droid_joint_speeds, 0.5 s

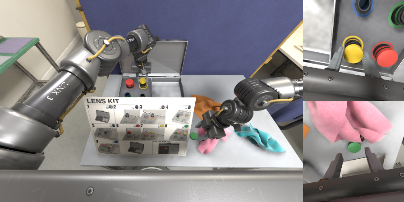R joints 94 51 -117 142 -56 -16 83, 328 -235 55, 0 28 -96, -100 0 0, 52. L joints 93 -13 -128 32 -70 34 139, 662 58 83, 0 0 -100, 1 100 0, 43. Torso joints 716. Base. Head 0 54. Camera 123 0 602, 58 0 -81, 0 -100 0

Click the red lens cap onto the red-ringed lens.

[-0.02, -0.03, 0.00, -0.01, 0.01, -0.03, 0.02, 0.53, -0.02, -0.02, -0.02, -0.03, 0.02, 0.01, 0.00, 0.70, 0.000, 0.000, 0.000, 0.000, 0.00, 0.00]
